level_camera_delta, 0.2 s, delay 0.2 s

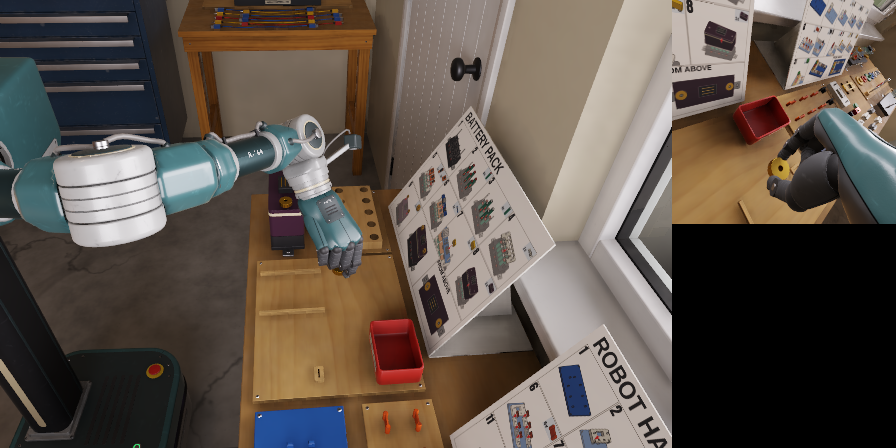R 22 620 612, 0 100 1, 60 1 -80, 10, tips 15 30 124, 15 64 125, 7 45 63, -10 43 56, -22 42 51. Camera 758, 2 65 76, 100 -2 0

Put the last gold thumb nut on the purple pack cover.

R485487539500482500490t501508498i501492498m500500500r500500500l500500500
